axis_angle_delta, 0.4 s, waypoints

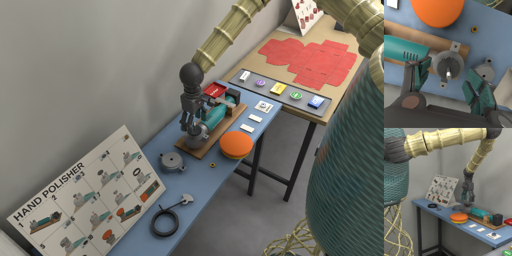R 673 -125 131, 0 0 -100, 0 100 0, 80. Base. Camera 162 527 929, 44 -55 -71, -80 -59 -4

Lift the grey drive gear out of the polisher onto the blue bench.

position: 0.0 0.0 -1.2; rotation: -0.06 -0.80 0.59 0.1; gripper: 7.6
base: 0.0 0.0 0.0
